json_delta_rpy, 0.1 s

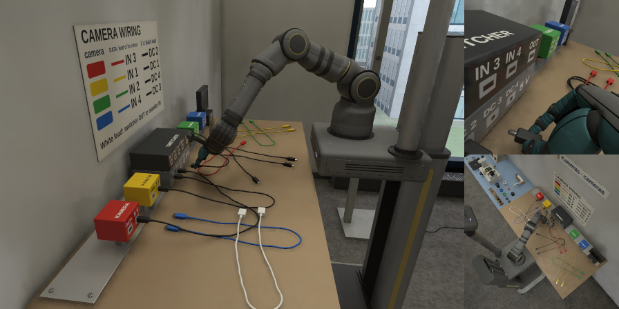R 557 127 40, 49 0 -87, 1 -100 1, 1, tips 13 28 104, 16 46 106, 5 37 53. Base. Camera 316 1045 495, 12 -90 -41, -99 -14 1

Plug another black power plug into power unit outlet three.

{"arm": {"position": {"x": 2.5, "y": -0.1, "z": -0.8}, "grip": 0.00, "thumb": {"thumb_x": 1.3, "thumb_y": 2.1, "thumb_z": -1.0}, "index": {"index_x": 0.7, "index_y": -2.2, "index_z": -1.1}}}
